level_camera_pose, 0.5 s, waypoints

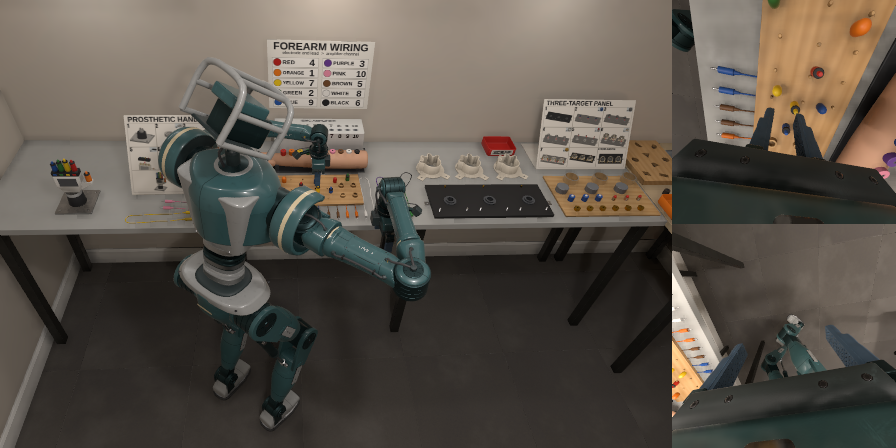R 212 1098 1043, 0 100 0, 15 0 -99, 110. L 5 1229 1470, 0 100 1, -5 -1 100, 28. Base. Camera 2120, 4 71 71, 100 -6 0
R553775511500600500515500401110 L501807617500600501495499600028 B500500500

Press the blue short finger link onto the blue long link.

B522487499
